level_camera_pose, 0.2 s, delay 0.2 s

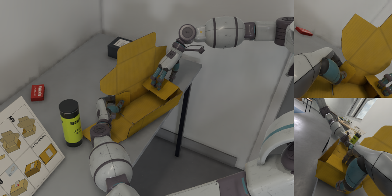R 121 914 1187, -14 98 -11, -70 -18 -70, 74, tips 21 11 153, 30 105 154, 6 105 152. L -85 958 1093, 63 26 73, 73 14 -67, 1, tips 24 -53 150, 26 -74 153, 5 -75 156. Base. Camera 1810, 3 65 76, 100 -4 0
R530729547486598489430482430074t500500500i500500500m500500500 L479740523563526573573514433001t500500500i500500500m500500500 B500500500

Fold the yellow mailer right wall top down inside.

R531733547490599490430486430070t500502500i500499501m501498505 L478740524563527573573513433000t499476488i502520492
